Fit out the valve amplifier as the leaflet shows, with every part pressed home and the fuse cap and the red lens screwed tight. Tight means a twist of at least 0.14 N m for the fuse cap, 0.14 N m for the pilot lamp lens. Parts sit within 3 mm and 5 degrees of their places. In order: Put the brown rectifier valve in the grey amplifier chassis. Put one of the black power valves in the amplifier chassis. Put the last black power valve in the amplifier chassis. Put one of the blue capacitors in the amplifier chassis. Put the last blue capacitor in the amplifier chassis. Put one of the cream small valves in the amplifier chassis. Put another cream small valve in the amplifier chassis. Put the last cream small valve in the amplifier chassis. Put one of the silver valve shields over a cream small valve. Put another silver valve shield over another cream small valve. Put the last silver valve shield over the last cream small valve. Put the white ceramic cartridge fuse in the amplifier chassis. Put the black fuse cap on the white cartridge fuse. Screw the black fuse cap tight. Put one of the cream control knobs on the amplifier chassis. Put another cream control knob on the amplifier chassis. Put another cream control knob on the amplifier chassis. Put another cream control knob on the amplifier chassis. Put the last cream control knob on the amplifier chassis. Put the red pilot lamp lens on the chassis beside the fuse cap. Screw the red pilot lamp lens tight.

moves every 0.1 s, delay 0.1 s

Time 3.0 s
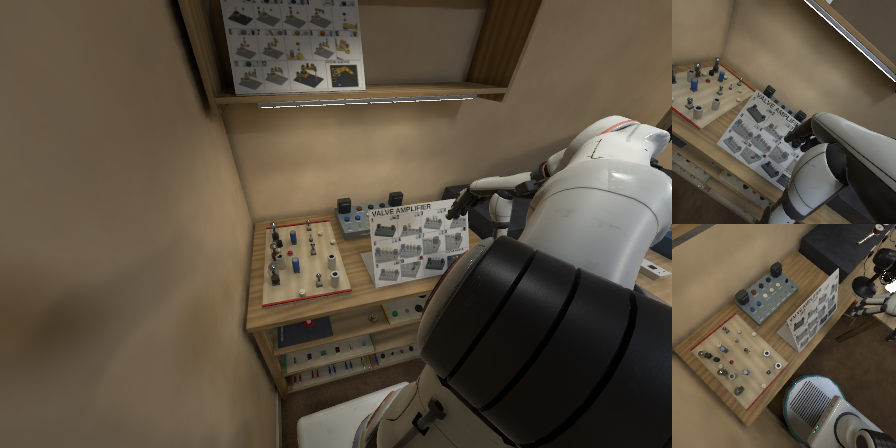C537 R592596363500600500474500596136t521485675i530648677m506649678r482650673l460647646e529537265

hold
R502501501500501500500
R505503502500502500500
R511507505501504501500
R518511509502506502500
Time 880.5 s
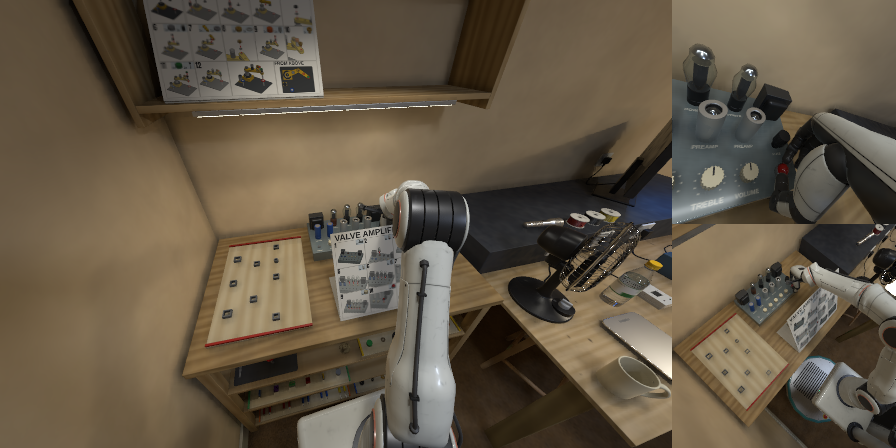C538 R554667445500600501540499592008t524545655i525585657m509562605r486558593l470555584e534555321

Rt501513495i502487494m500500495r500500496l500500496
Rt501514494i502486493m500500495r500500496l500501497
Rr500501496l500501497
Rt502515494i503485493m500500496r500501496l500501497
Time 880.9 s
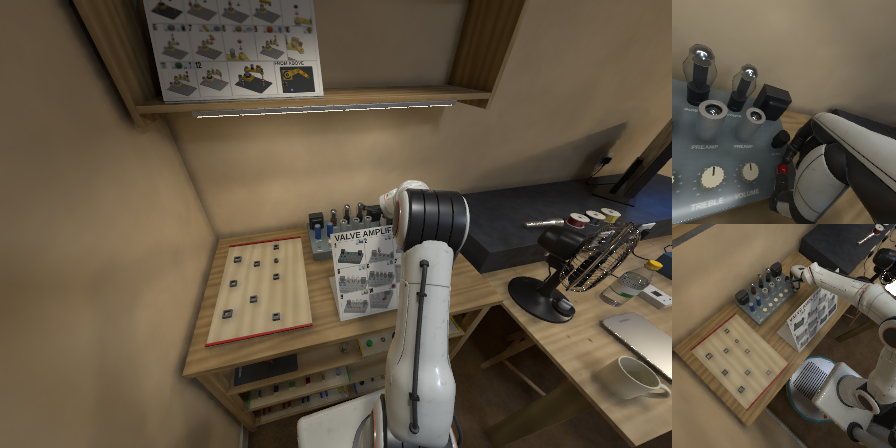C538 R554667445500600501540499592007t524545655i525585657m509562597r486558587l470557579e534555321

hold
Rt502516493i503484492m500501497r499501497l500501497
R500500499
Rt502517492i503483491m500501497r500502498
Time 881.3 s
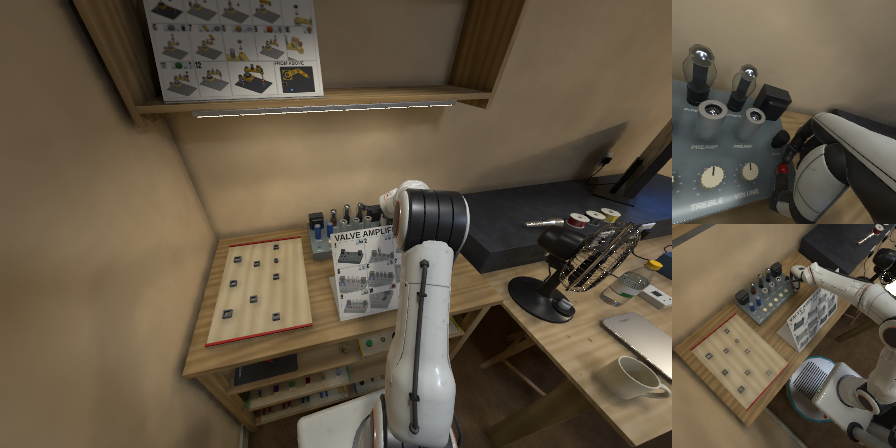C538 R554667445500600501540499592007t524545655i525585657m509562594r486559583l469558575e534555321

hold
R500499499t502518491i504482490m500501498r500501498l500501499
hold
Rt502519491i503481490m500501499r499501498l500501499
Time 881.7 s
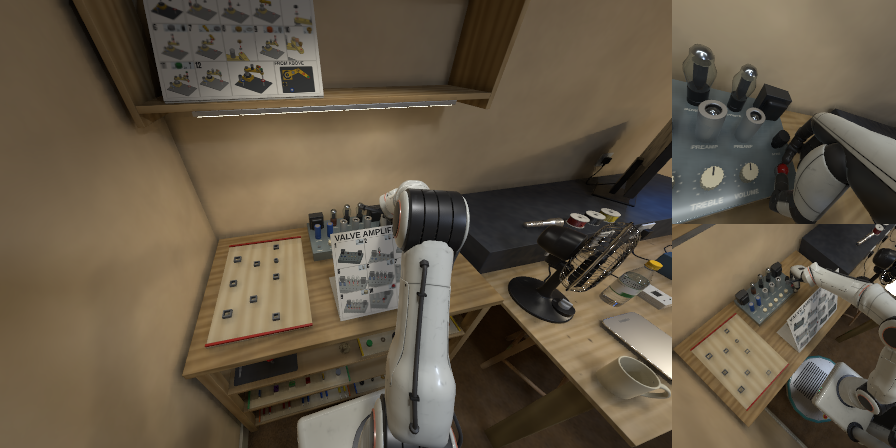C538 R554667445500600501540500592008t524545655i526584657m509563591r486560581l469559574e534555321

hold
hold
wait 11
R500499499500501500500
R500499499500502500500
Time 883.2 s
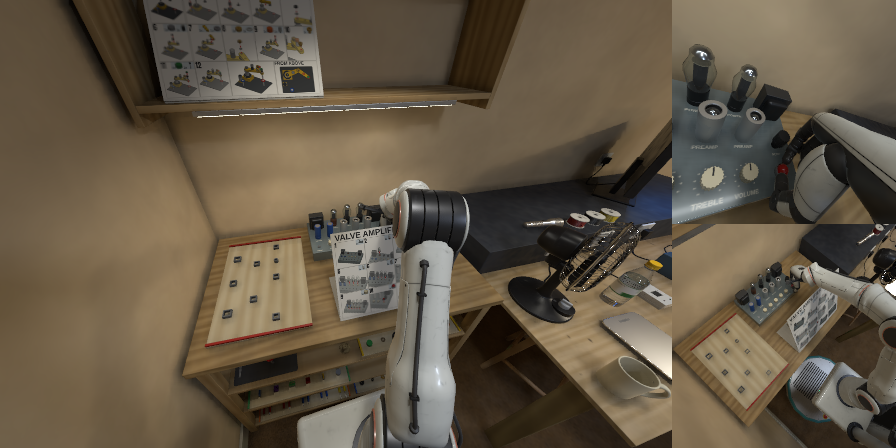C538 R554667445500600501540499592008t524545655i525584657m509564590r485561580l469560573e534555321

R500499499500503500500
R500499499500504500500
R500499499500504500500
R500499499500504500500
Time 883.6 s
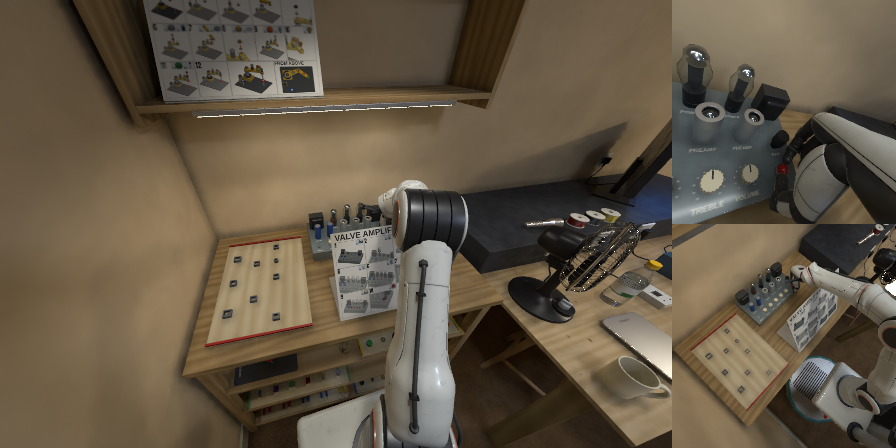C538 R554667445500600500544500590008t524545655i525584657m509564590r485561580l469560573e533555322

R500499499500504499500
R500499499500504499500
R500499499500504500500
R500499499500504500500
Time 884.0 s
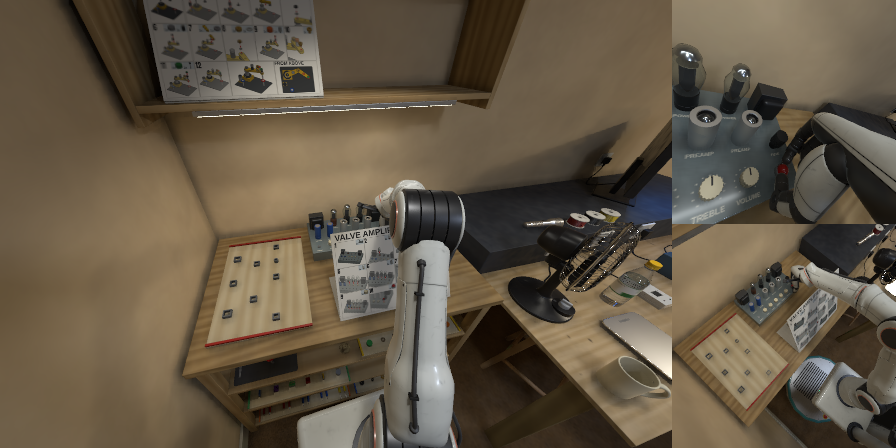C538 R554666445500600500549499587008t524545655i525584657m509564590r485561580l469560573e532555322

R500499499500504500500
R500499499500504500500
R500499499500504500500
R500499499500504500500
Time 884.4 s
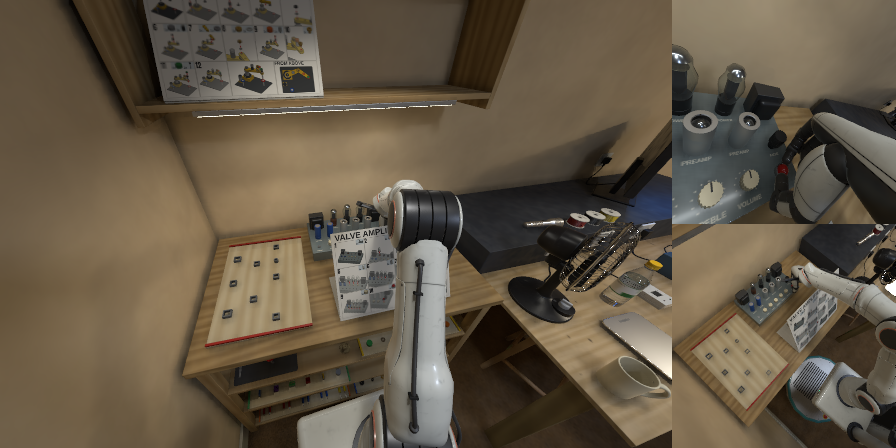C538 R554666445500600500555500584008t524545655i525584657m509564590r485561580l469560573e532555322

R500499499500503500500
R500499499500503500500
R500499499500504500500
R500499499500504499500
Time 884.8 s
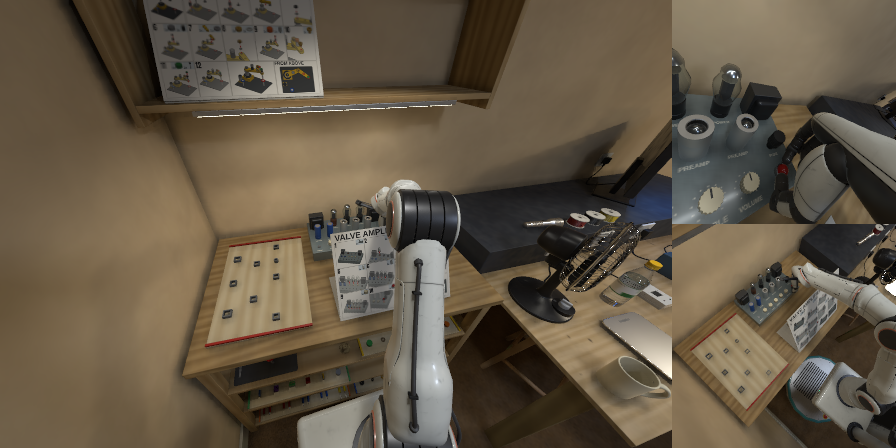C538 R554666445500600500558500581008t524545655i525584657m509564590r485561580l469560573e531556323

R500499499500504499500
R500499499500504500500
R500499499500504500500
R500499499500504500500
